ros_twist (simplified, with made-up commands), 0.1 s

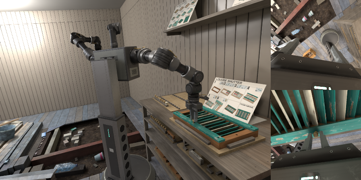R -44 -665 101, 0 1 -100, -64 -77 0, 26. L 335 493 468, 0 0 -100, 0 -100 0, 110. Base. Camera -1005 -881 560, 80 54 -24, 54 -84 -11

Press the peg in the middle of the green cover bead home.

right_twist: {linear: {x: -0.001, y: 0.003, z: 0.046}, angular: {x: 0.00, y: 0.00, z: 0.00}}
right_gripper: {position: 0.026}
left_twist: {linear: {x: 0.000, y: 0.000, z: 0.000}, angular: {x: 0.00, y: 0.00, z: 0.00}}
left_gripper: {position: 0.110}
cmd_vel: {linear: {x: 0.000, y: 0.000}, angular: {z: 0.00}}
